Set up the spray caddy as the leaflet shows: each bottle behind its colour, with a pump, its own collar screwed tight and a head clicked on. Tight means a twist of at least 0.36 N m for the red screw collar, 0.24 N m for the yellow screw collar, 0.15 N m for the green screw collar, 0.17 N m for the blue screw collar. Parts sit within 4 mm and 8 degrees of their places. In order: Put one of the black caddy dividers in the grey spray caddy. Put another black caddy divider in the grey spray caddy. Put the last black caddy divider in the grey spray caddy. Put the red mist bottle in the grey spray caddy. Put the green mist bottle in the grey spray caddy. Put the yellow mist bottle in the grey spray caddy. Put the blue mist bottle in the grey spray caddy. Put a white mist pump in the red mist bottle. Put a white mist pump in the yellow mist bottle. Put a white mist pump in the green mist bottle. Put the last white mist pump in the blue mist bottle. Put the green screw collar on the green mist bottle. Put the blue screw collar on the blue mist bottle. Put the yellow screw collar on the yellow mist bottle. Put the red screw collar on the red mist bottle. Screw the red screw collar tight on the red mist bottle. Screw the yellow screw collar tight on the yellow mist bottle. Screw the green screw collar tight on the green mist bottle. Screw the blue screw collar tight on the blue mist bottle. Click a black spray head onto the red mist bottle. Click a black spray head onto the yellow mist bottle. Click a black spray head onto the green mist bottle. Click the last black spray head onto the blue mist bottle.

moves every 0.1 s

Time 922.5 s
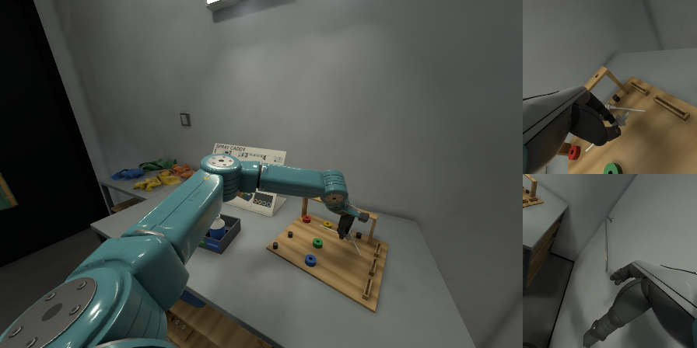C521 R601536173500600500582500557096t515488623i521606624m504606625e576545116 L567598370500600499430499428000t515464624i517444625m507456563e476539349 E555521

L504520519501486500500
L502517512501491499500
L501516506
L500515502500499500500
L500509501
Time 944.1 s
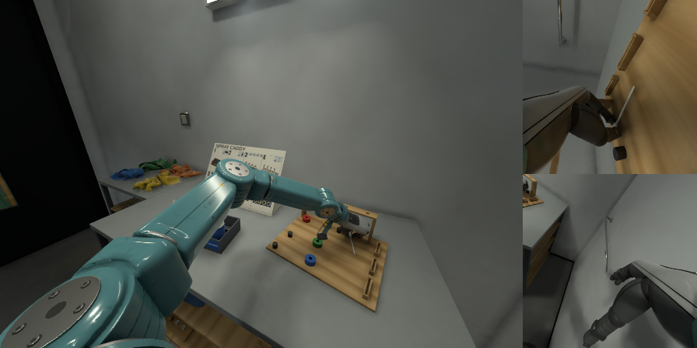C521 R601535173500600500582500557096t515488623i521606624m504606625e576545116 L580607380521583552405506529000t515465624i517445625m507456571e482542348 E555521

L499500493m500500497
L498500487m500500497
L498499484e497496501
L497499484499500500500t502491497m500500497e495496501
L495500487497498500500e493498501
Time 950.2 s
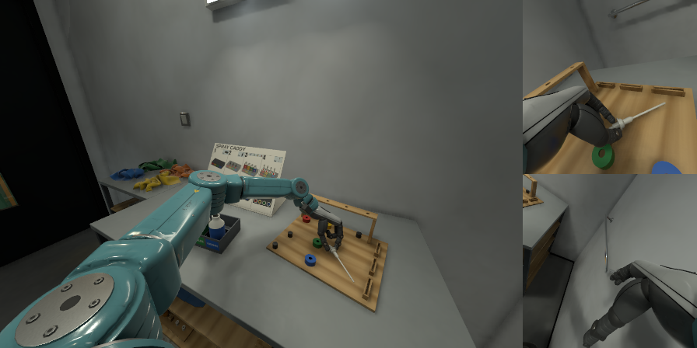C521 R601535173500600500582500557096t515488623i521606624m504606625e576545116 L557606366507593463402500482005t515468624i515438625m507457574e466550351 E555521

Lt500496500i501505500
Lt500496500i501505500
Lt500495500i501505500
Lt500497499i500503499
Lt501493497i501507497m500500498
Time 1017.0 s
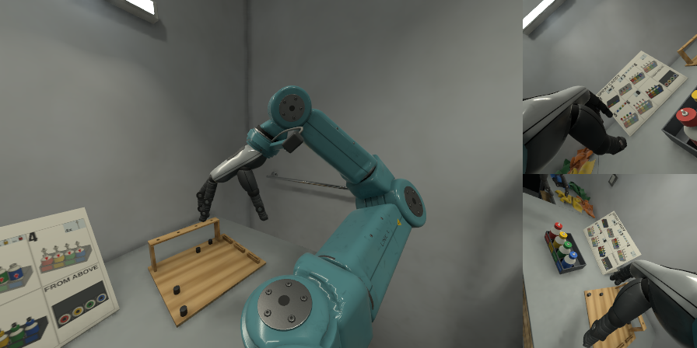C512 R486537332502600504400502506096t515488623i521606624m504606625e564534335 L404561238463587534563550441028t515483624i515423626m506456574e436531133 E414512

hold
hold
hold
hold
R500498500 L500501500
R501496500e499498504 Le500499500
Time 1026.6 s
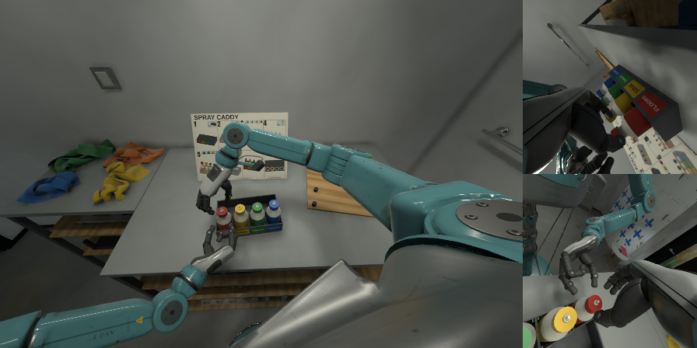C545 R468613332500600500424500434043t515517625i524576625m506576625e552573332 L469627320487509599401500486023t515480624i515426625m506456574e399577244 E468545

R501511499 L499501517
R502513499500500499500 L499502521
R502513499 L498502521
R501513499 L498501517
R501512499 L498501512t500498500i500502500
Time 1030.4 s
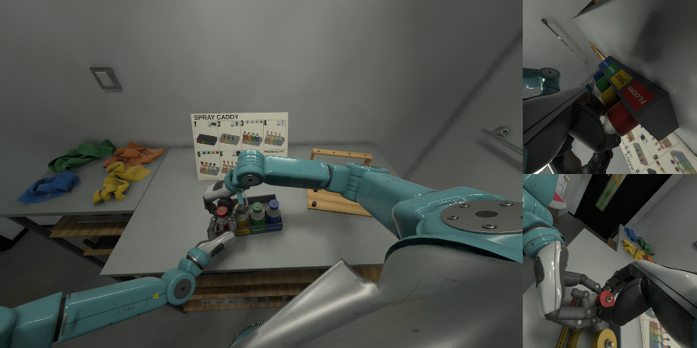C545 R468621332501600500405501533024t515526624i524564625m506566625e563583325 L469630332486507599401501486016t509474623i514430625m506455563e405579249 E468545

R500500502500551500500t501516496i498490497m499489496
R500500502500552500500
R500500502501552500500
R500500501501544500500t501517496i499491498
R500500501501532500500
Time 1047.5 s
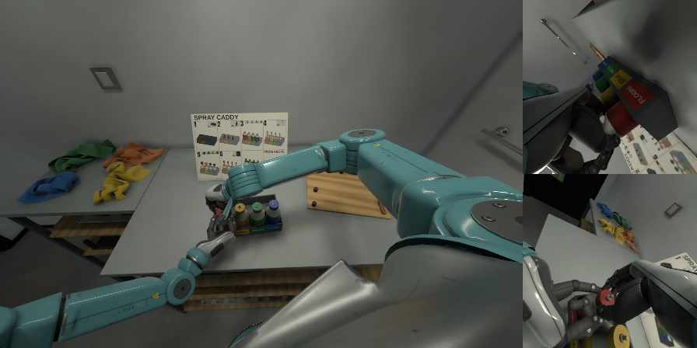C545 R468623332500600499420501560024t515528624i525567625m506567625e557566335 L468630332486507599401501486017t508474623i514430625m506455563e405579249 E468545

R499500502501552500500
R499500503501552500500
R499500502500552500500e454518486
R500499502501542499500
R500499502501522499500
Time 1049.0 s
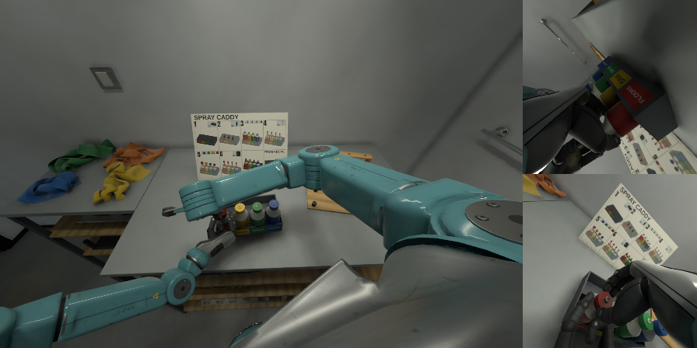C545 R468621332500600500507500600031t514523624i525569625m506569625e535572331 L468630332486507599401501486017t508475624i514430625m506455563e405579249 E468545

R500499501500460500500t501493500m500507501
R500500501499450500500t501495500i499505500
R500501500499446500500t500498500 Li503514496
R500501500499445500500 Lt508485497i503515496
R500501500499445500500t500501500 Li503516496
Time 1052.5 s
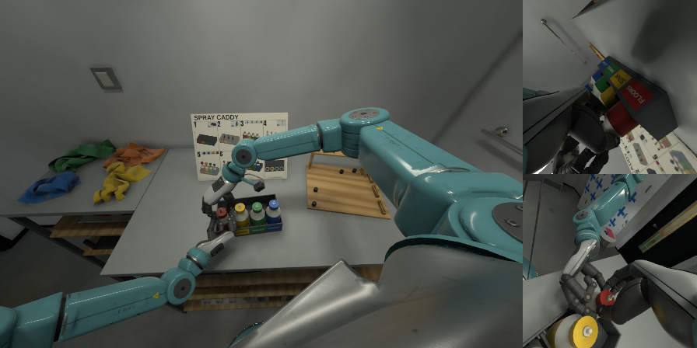C545 R468622332501600501406501465024t516528624i525566625m507567625e557553338 L468630332486507599401501486016t508474623i514431625m506455563e405579249 E468545

R500500502500535500500e512497499
R500500502500534500500 Lt508484496i503517495
R500500502500536501500
R500500502500541500500
R500500503500545500500
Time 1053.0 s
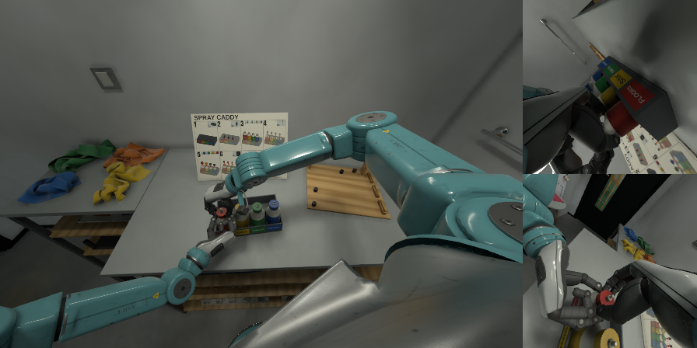C545 R468622331501600499405501532024t516528624i525566625m507567625e561557337 L468630332486507599401501486016t508474623i514431625m506455563e405579249 E468545

R499500503501548501500 Lt508483496i503518495
R499500503501551500500e469520497
R500500503501552500500
R500500503501552500500e457518492
R500500502501552499500
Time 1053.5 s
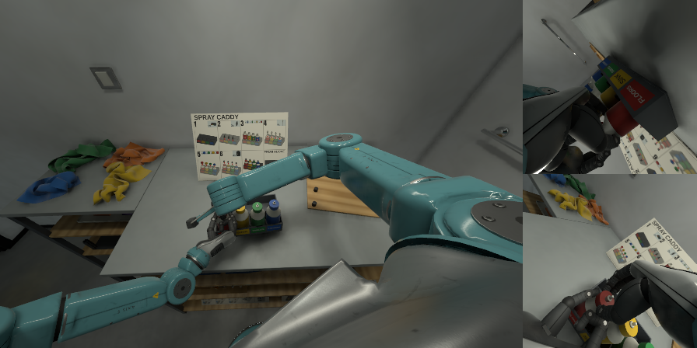C545 R468622331500600499460500592024t516527624i524565625m507566625e545568334 L469630332486507599401501486016t508474623i514431625m506455563e405579249 E468545

R500500502501547499500
R501500501500529499500
Ri499496499
Rt506519495
hold
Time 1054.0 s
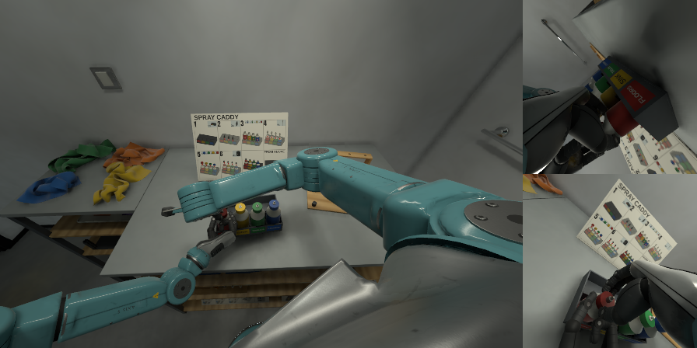C545 R468622332500600500514500599024t511527624i525564624m507567626e534574330 L469630332487507599401501487016t508474623i514431625m506455563e405579249 E468545

Rt505513497i499497499m499492497e499495502 Lt508484496i503517495
R501499502500501499500t501504499i500499500m500498499
R502499502500502499500t500499500i500501500m500501500e498493503
R501498502500501500500t500499500i500502500m500501500e499491504
R501498501500497500500t500499500i500502500m500502500e500491504
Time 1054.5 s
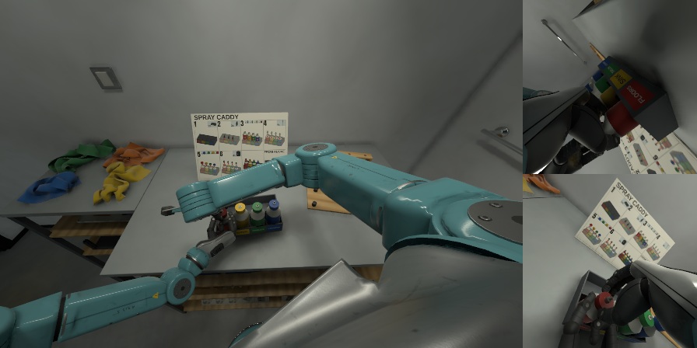C545 R468622332500600501515499599028t511523624i525565625m507568626e533571331 L469630332487507599401501487016t508474623i514431625m506455563e405579249 E468545

R501497500499490500500t500499500i500502500m500503500e508491506
R501497500499480499500t501496500i500506500m500507500
R501498501500465499500t503493500i499509501m499507500
R500500501499453500500 Lt508483496i503518495
R500501500499448500500t503498500 L500512496
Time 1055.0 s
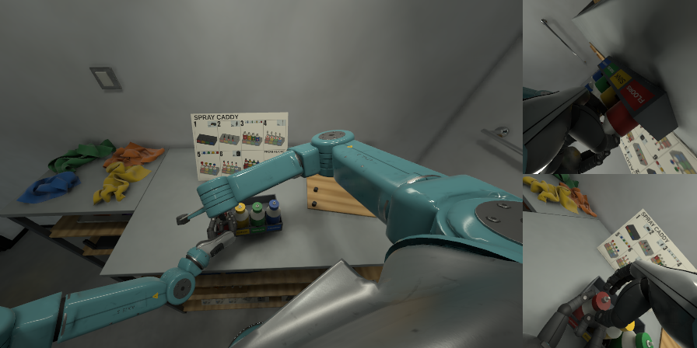C545 R468621332501600500467500594042t513518624i524574625m507576626e545565335 L468630332486507599401501486016t508474623i514431625m506455563e405579249 E468545

R500501500499446500500 L500513496e501508494
R500500500499446500500 L500514496e501511492
R500501500499449501500 L500515496e502510493
R500505501499462501500 L500516496
R500508502499477501500t500504500i500496500m500496500 L500517496t509478494i504523493
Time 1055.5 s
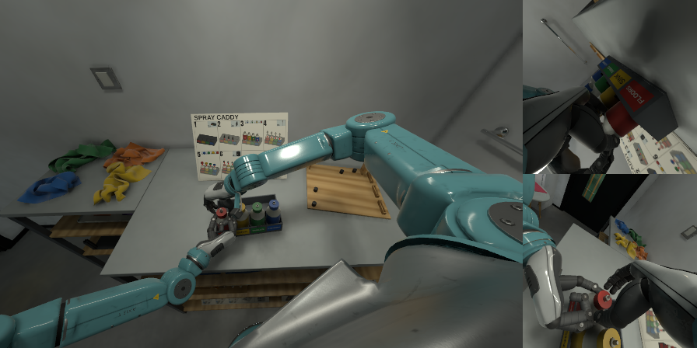C545 R468621332501600501407501537043t515518624i524575626m507576626e561555337 L468630332486506599401502486016t507474623i514431625m506455563e405581247 E468545

R499506502499490501500t500506500i500494500m500494500 Lt511468488i506532487
Ri500494500 Lt511467487i506533486
R500501502500502500500t500505500i500494500m500494500 Lt511467487i506533486
R500501501500504500500t500504500i500494500m500494500
R500501501499505500500t500504500i500494499m500494499 Lt511469488i506532487
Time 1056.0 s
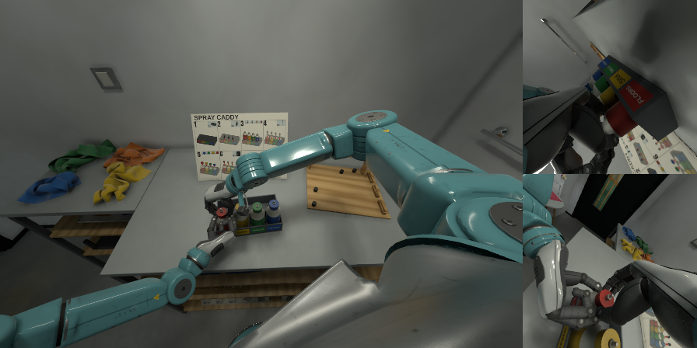C545 R468623332500600501404500526028t515525624i524568626m506568626e561556337 L468630332487506599401502486014t507473623i514431625m506455563e405581247 E468545

R500501501499509500500t500504500i500498499m500494499 Lt511471490i506530489
R501502501500524499500t501507498i499494498m500495498 Lt511475491i505527490
R500502501500539499500t503522493i498488496m499489495 Lt510477493i503524492
R500501503500488501500t506534487i497481494m499482492 L500504502499500501500t507477493
Rt509536485i497481494m499480491
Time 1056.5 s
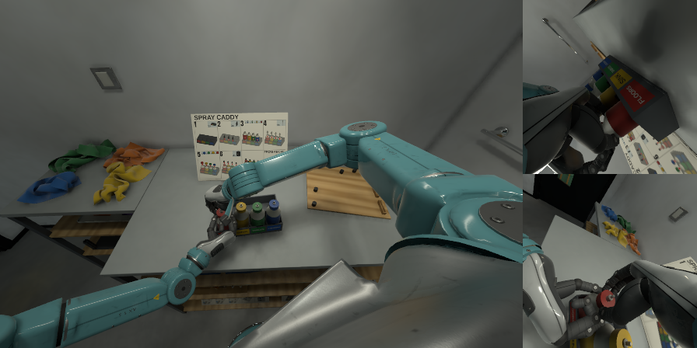C545 R468623331501600500417501555024t510527624i524565625m506566625e560559337 L469630332487506599401503487015t507473623i515431625m506455563e405581247 E468545

Ri497481494 Lt508477493
Rt505536484i497480493m499483492 Lt507474492i504526491
hold
L500505500t506473491
L500508499498500501500
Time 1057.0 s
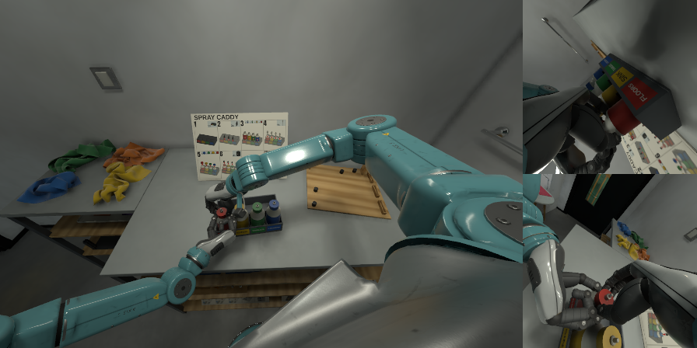C545 R469623332500600500406500533022t516528624i525565625m507564625e562557337 L469629332486505599401503486013t511473623i518433625m506455563e405581247 E468545

L499511498497500502500
L499513497496500502500t505474492i501525491
L499515496496500502500t507475492
L499517496496501502500t508476493i503524492
L500516496496501502500t509480495i504520494
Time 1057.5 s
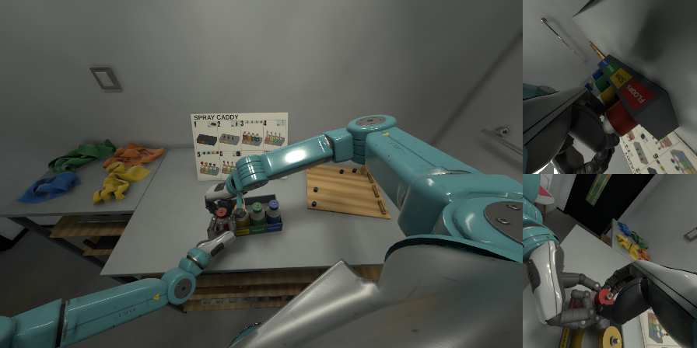C545 R468623332500600500406500533022t516528624i526566625m507564625e562558337 L468630332486506599401502486014t508473623i515432625m506455563e405582247 E468545

R499500500 Lt508484497i503517496
L500516496496500502500t508487498i502514497
Lt508489498i502512497
L499515496t508491499i502509498
Lt508494499i501507498
Lm500500501
R498500499 Lt508492499i502509498
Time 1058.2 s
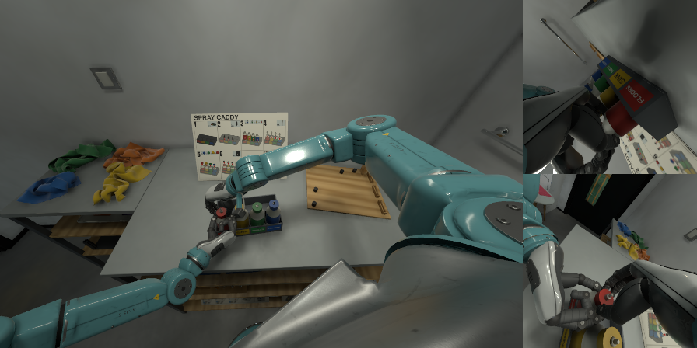C545 R468623332500600500406500533022t516528624i526566625m507564625e562558337 L468630332486506599401501486016t507474623i514431625m506455563e405582247 E468545

R498500497499501499500 Lt508488498i502513497
R498501497499513499500e493503500 Lt509482496i503519495
R498501497499528500500 Lt509478494i504523493
R498500498500536500500
R498500498500536500500 Lt509480495i504521494m500500499
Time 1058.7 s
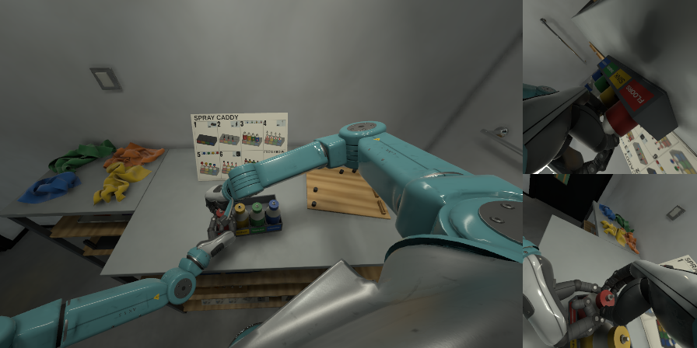C545 R468623331500600500422501563021t508529623i526563625m508566625e557562336 L468630332486506599401501486015t507473623i514431625m506455564e405582247 E468545

R498500499500524500500t514535484m498480491 Lt509481495i503520494
Rt518535485m497479491 Lt509482496
Lt509483496i503518495
Rt521535485 Lt509484496
R499500500499504500500t521536484 Lt509485497i503516496
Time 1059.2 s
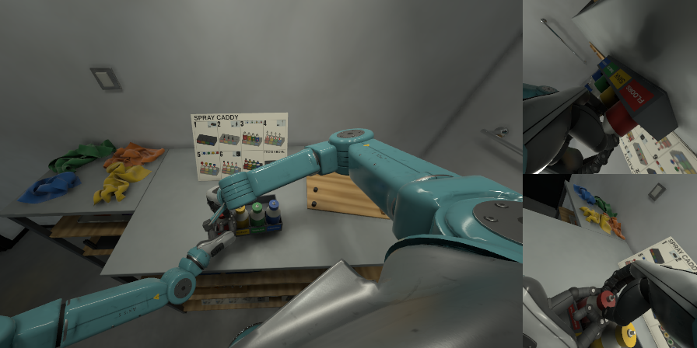C545 R468623331500600500436500577020t505529623i526562625m506566625e553565335 L468630332486506599401501486015t507473623i514431625m507455563e405582247 E468545

R498500500499521500500e480505499 Lt509486497
R497500500500539499500t522536483i495483493 Li503515496
R498500500500533499500
Rt524537483m499478490 Lt509486497i503514496
hold
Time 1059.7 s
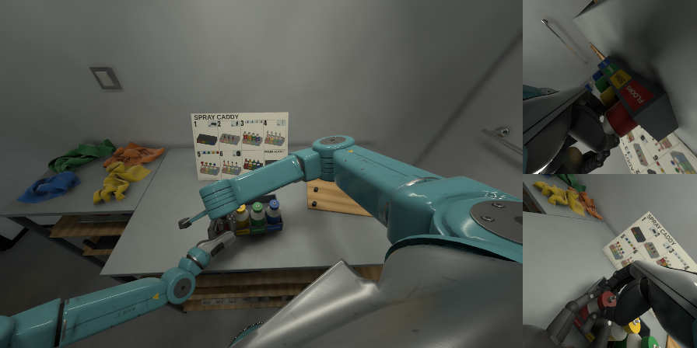C545 R467623331500600500470500596021t506529623i525562625m506568626e543569334 L469630332487507599401502487015t507474623i514431625m507455563e405581247 E468545

Rt524537482m499477489 Lt509485497i503515496
Rt519531488i497487495m499481492 Lt507487498i502513497
R500500501t508512498i498495499m499492498 L499510496t503495499i501505499
R500499501t499500500i500501500m499500500 L499504496t500501500i500499500
R500489501t500499500i500501500m499501500 L499500496t500501500i500499500
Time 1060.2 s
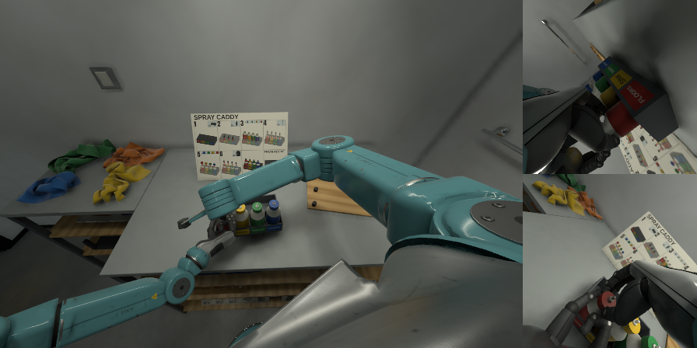C545 R467623331500600500471500596022t506528623i525562625m507568626e543569334 L469630332487508599401501487016t507474624i514431625m507455563e404581246 E468545

R503478501500502500500t500499500i500502500m500502500 L500497497t500502500i500499500
R516475504500503500500t500499499i500502499m500502499 L500496499t500502500i500499500
R530482507500505500500t502495500i500506500m500505500e526487505 L500496500t500504500i500497500e499495502
R533490508500505500500t505490501i500511501m500509500 Li500498500
R529496506t507492501i499510501m500506500
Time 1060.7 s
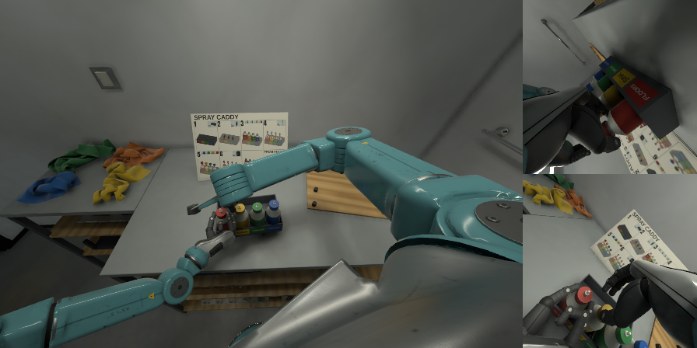C545 R477613333499600500477500597034t508522623i525569625m507574626e552564336 L468628331486509599401500486022t507478624i514427625m507455563e403579246 E468545

R517500503500485499500t506495501m500502500 L500500500
R506500501500466499500t504499500m500499499 L500500498
R501500500499456500500e541481498 L502499489t504501500m500501505
R500500500499454501500 L505498478t506501501i501500500m500501506
R500501500500454501500t501500500 L516498476t507501501m500500506
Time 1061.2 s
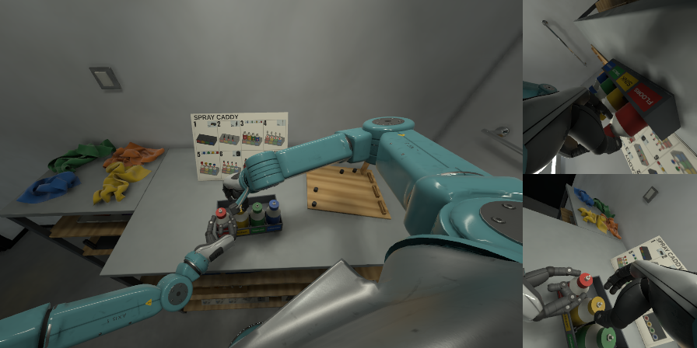C545 R482613334501600499433501575043t514518624i524575625m507576625e571557334 L469628328486509599401499486023t508480624i514427625m507456565e401580244 E468545

R500501500500455500500 L530499481m500500506e510509502
R500500501499457500500 L532500490t503500500m500500506
R499500501499460501500e503483502 L528500497
R499500501499462501500 L519500499e512510501
R499499502500463501500 L509500500e506507498
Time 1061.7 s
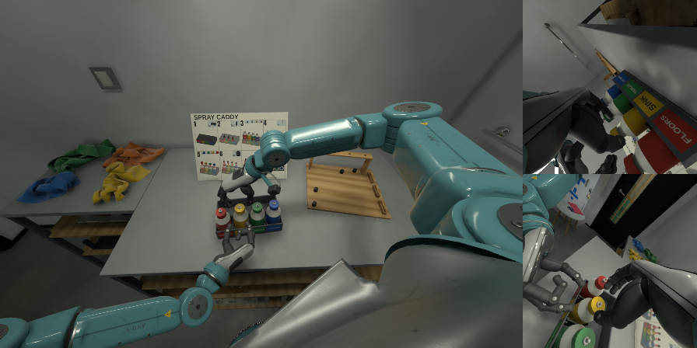C545 R482613333501600499400501498043t515518624i524575625m507576625e576549334 L483627321486509599401500486024t514480624i515427625m507456574e408585246 E468545

R499500501500462501500
R499500500500458500500
R499500499499460500500
R499500499499475501500
hold
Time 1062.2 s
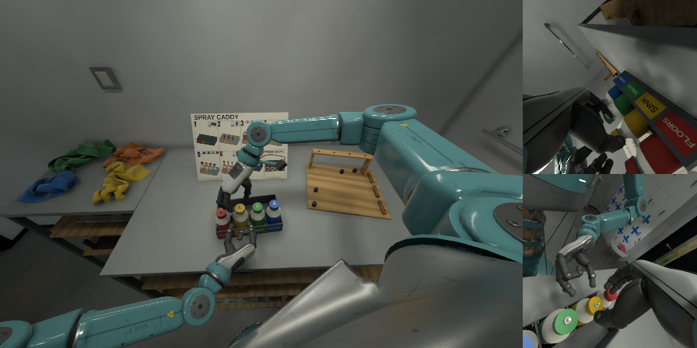C545 R482613334500600499421500439043t515518624i524575625m507576625e567552336 L484627321486509599401500486024t515480624i515427625m507456574e409585245 E468545

R501500500
R500500500500500500500
R500500500
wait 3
R500501500
R501501499
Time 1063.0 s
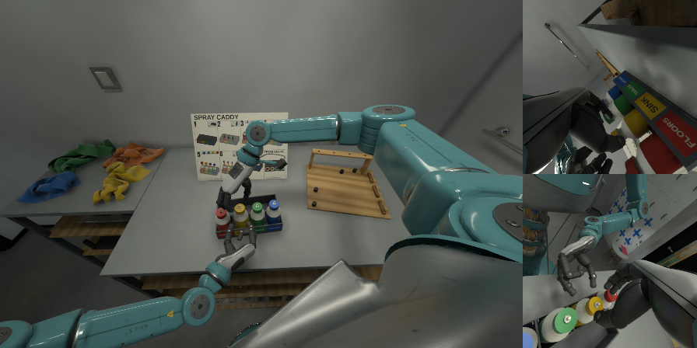C545 R482613334500600499423499437043t515518624i524575625m507576625e567552337 L484627321486509599401500486024t515480624i515427625m507456574e408585245 E468545

hold
hold
hold
R500505501 L499500509e502503499
R501511501 L498500518e505506499
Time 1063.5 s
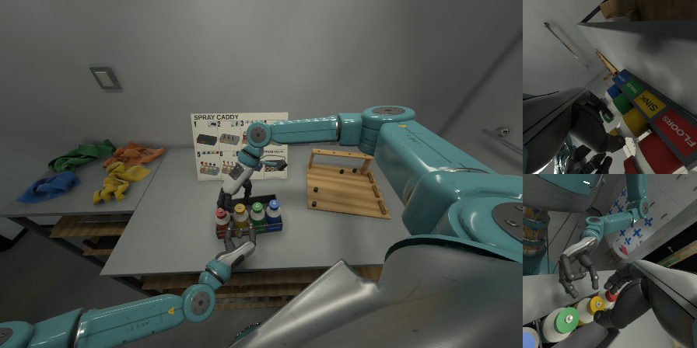C545 R482614334500600499423499437043t515518624i524575625m507576625e567552337 L484627324486509599401500486024t515480624i515427625m507456574e409586245 E468545

R501514501501500499500 L498501522e507503502
R501513501 L498501521
R501513500 L499500517
R501512500500501500500 L499501512t501497500i500503500
R500507500 L499502507t501495500i500505500
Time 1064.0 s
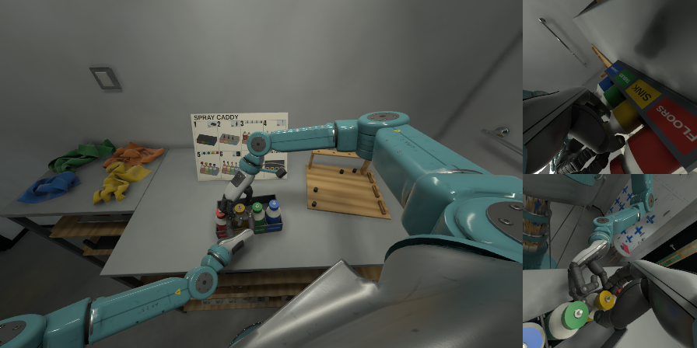C545 R483621334501600500422501437043t515518624i524575625m507576625e566555336 L483628333486509599401500486022t515479624i515428625m507456574e412587247 E468545

R500502500 L500504503
L500507500t500496499i500504499
L500510499t501485496i502515496m500500498
L500512499t504473492i504526491m500500497
L499514499t506468489i506531488
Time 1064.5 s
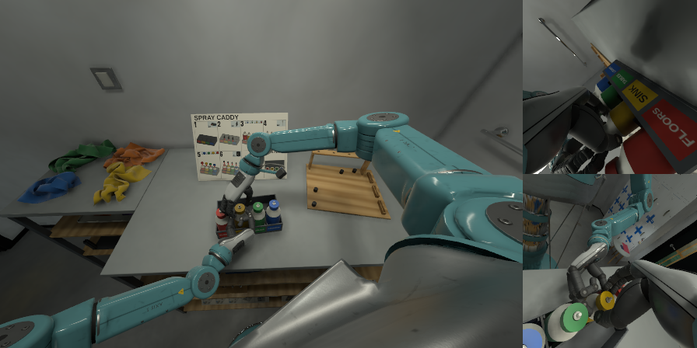C545 R483621334501600500422501437043t515518624i524575625m507576625e566555336 L483629334486507599401500486017t512476624i514430625m507456572e414588248 E468545

L499515498t506470490m500500497
Lt506472490i504529489m500500497
Lt505475492i498526490m500500497
Lt505476492i497523491m500500497
Lt509481494i503520493m500500497
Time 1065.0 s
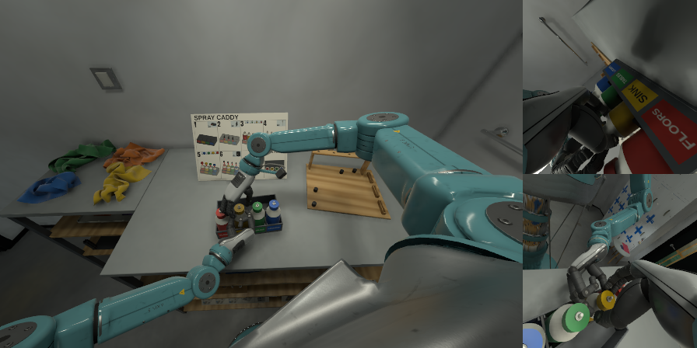C545 R483621334501600500422501437043t515518624i524575625m507576625e566555336 L483630334486506599401502486013t506473623i515433625m507456568e414589248 E468545

Lt510487497i503514496m500500497
R499500502 Lt509492499i502509498m500500497
Lt509495500i501506499m500500497
Lt509497500i501504499m500499498
Lt509498500i501503499
